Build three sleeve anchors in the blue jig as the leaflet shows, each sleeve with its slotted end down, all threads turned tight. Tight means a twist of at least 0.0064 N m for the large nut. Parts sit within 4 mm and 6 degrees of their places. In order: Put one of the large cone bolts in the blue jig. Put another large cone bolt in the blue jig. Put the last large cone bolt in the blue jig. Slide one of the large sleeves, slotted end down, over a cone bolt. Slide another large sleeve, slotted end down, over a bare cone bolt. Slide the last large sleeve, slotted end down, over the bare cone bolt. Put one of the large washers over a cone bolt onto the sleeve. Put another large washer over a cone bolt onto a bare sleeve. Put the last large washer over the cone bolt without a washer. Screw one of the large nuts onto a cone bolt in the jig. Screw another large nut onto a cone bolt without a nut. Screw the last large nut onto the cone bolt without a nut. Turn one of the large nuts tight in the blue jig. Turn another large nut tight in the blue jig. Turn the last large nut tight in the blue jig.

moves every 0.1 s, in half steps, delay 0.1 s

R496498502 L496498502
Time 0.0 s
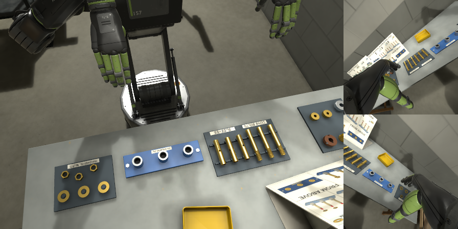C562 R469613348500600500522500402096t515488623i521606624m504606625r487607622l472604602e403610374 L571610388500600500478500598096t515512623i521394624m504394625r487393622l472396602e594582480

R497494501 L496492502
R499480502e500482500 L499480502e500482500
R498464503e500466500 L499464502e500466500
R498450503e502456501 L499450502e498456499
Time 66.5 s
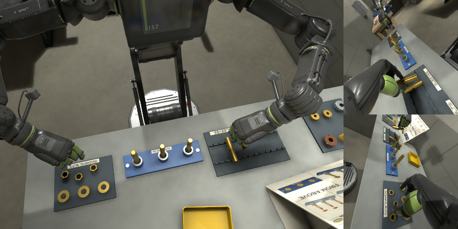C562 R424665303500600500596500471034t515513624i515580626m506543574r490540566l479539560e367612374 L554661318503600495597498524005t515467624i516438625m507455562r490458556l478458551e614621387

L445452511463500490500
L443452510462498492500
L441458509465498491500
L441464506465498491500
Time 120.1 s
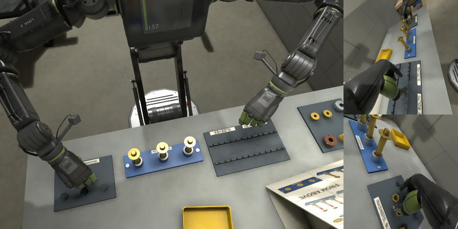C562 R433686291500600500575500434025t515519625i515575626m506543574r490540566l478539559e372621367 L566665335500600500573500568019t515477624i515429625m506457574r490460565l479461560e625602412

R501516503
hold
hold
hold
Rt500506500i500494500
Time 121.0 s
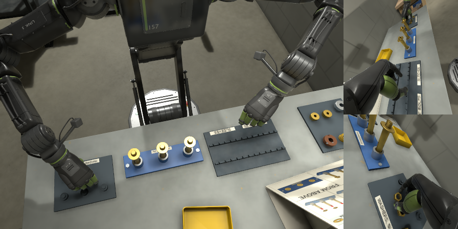C562 R433689291500600500575500434016t515525625i515569626m506543574r490540566l478539559e373622366 L566665335500600500573500568019t515477624i515429625m506457574r490460565l479461560e625602412

Rt500505500i500494500
Rt500505500i501494500
Rt500503499i501496499
Rt500507497i501492497m500500497r500500497l501500498
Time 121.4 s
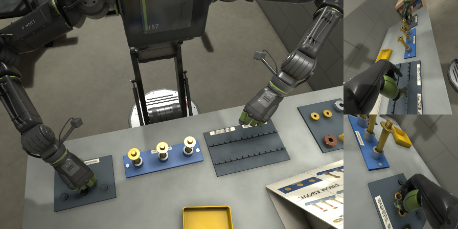C562 R433689291500600500575500434010t515528625i515564626m506543574r490540566l478539559e373622366 L566665335500600500573500568019t515477624i515429625m506457574r490460565l479461560e625602412

hold
Rt501510498i501492498m500500497r500500497l501500497
Rm500500497r500500497
Rt501509498m500500497l500500498
Rt501508498i501491498m500500497r500500497l500500498
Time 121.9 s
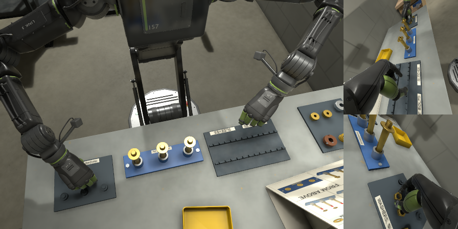C562 R433689291500600500575500434009t515529624i516563626m506544570r490540562l479539556e373622366 L566665335500600500573500568019t515477624i515429625m506457574r490460565l479461560e625602412

hold
R499496502m500500497r500501497l500501498
R501484503
R501464503500498500500
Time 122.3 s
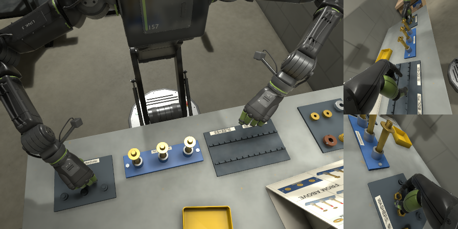C562 R433689291500600500575500434009t515529624i516563626m506544567r491540559l479540554e373622366 L566665335500600500573500568019t515477624i515429625m506457574r490460565l479461560e625602412

R503434502500492500500m500501498r499501499l500501499
R510412507500484500500
R529406514500476500500
R549412523500472500500
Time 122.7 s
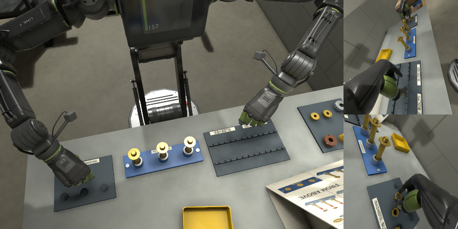C562 R434677292500600500579500438010t515529624i515563626m506545564r490542558l478541552e372619367 L566665335500600500573500568019t515477624i515429625m506457574r490460565l479461560e625602412

R562416527500468500500
R565418525500468500500
R572426526500468500500
R576440527500466500500e535500448
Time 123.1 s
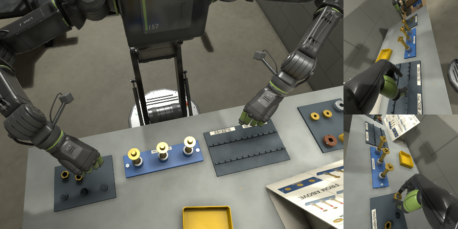C562 R446659297500600500591500458010t515529624i515563626m506545564r490542558l478541552e375618362 L566665335500600500573500568019t515477624i515429625m506457574r490460565l479461560e625602412

R584456525500466500500
R593470523502468501500
R598484522503468499500
R601494522501468498500
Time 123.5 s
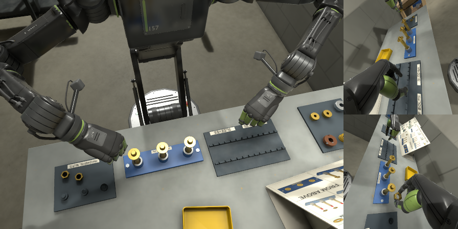C562 R464649302499600500598501481010t515529624i515563626m506545564r490542558l478541552e384619350 L566665335500600500573500568019t515477624i515429625m506457574r490460565l479461560e625603412

R601498522499468497500
R601498525498466499500
R600500526500466500500e584504450
R600498526500468500500e588500455
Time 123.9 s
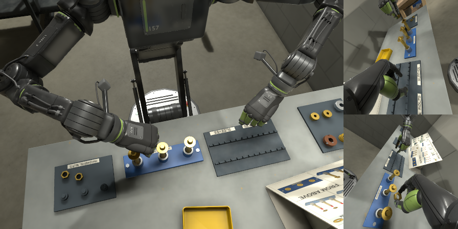C562 R486648306500600500600500506010t515529624i515563626m506545564r490542558l478541552e400623337 L566665335500600500573500568019t515477624i515429625m506457574r490460565l479461560e625603412

R600498526500468500500e594500460
R598498527498468499500e596500468
R584504522498474499500
R564514516499480497500
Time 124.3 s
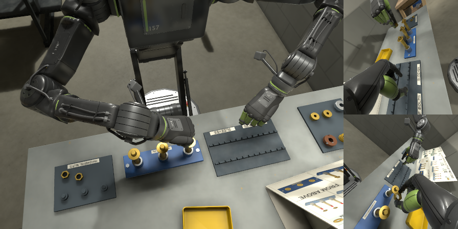C562 R508649312499600500595500530010t515529624i515563626m506545564r490542558l478541552e420622329 L566665335500600500573500568019t515477624i515429625m506457574r490460565l479461560e625602412

R532530509
R508536506500496500500
R498524503
hold
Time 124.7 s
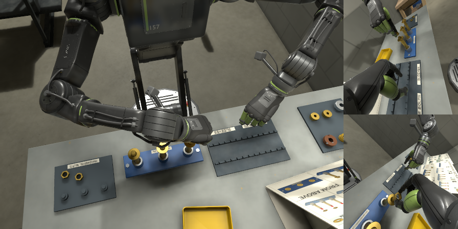C562 R517654314500600500592500539010t515529624i515563626m506545564r490542558l478541552e429625328 L566665335500600500573500568019t515477624i515429625m506457574r490460565l479461560e625602412

R497498501
hold
hold
R497504501t502508498
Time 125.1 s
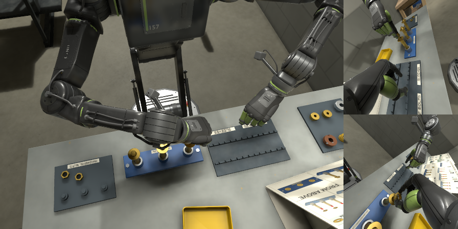C562 R517655314500600500592500540010t515529624i515563626m506545564r490542558l478541552e429626328 L566665335500600500573500568019t515477624i515429625m506457574r490460565l479461560e625602412

R496510499
R496512499
R497508501
hold
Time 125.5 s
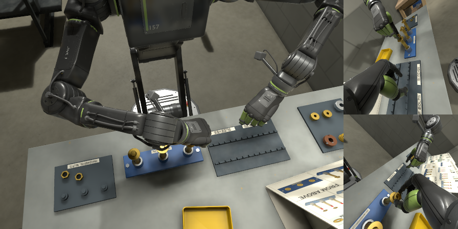C562 R517657313500600500592500540010t516529624i516563626m506545564r490542558l478541552e429627328 L566665335500600500573500568019t515477624i515429625m506457574r490460565l479461560e625602412

hold
R498504503
R498506503500508500500
R496506502500542500500
R496506499500578500500
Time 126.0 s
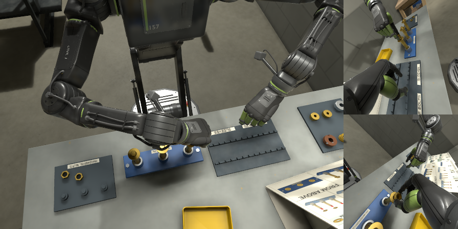C562 R517658314500600500593500538010t516529624i515563626m506545564r490542558l478541552e429627328 L566665335500600500573500568019t515477624i515429625m506457574r490460565l479461560e625602412

R494504501500596500500
R496502502500598500500e476506508
R496502502500598500500e498510503
R496502502500600500500
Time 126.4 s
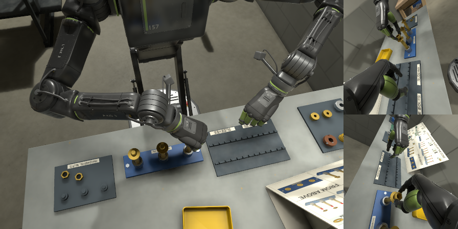C562 R517658313499600500597501475010t516529624i515563626m506545564r490542558l478541552e421628330 L566665336500600500573500568019t515477624i515429625m506457574r490460565l479461560e625602412

R498500503498602499500
R498500503498606499500
R499494502500580500500
R497486501499538502500
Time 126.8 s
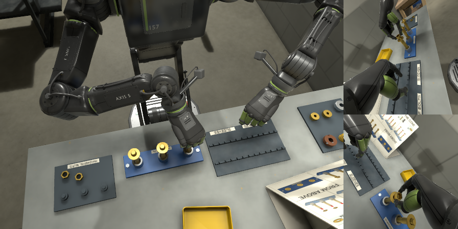C562 R516658313500600500554500416010t516529624i515563626m506545564r490542558l478541552e428630329 L566665335500600500573500568019t515477624i515429625m506457574r490460565l479461560e625602412

R497484501t500508498
hold
hold
hold
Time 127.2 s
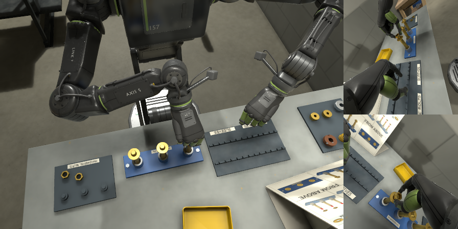C562 R516657313500600500539500408010t516529624i515563626m506545564r490542558l478541552e433630328 L566665335500600500573500568019t515477624i515429625m506457574r490460565l479461560e625602412

hold
R499500502
R497506501
R496504502
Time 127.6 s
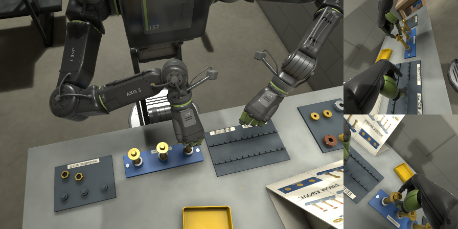C562 R517657313500600500539500408010t516529624i515563626m506545564r490542558l478541552e433630328 L566665335500600500573500568019t515477624i515429625m506457574r490460565l479461560e625602412

hold
hold
hold
Rt499508498i501491497
hold
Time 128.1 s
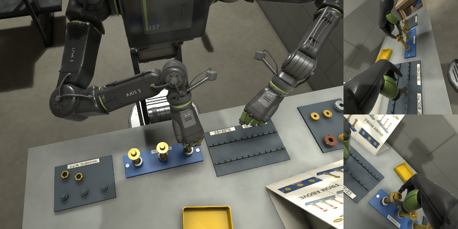C562 R516658313500600500539500408010t516529624i515563626m506545564r490542558l478541552e433630329 L566665335500600500573500568019t515477624i515429625m506457574r490460565l479461560e625602412

R496496502
hold
hold
hold
R491500506t500504499i501495499
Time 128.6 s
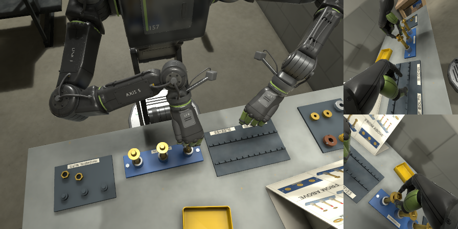C562 R516658313500600500539500408010t515529624i515563626m506545564r490542558l478541552e432630329 L566665335500600500573500568019t515477624i515429625m506457574r490460565l479461560e625602412

R484502513500498500500t501500500i500499500
R478502522500486500500t500498500i500502500
R475504527500474500500t500496500i500504500
R476506525500468500500t500490500i500510499m500500502r500500502l500500502
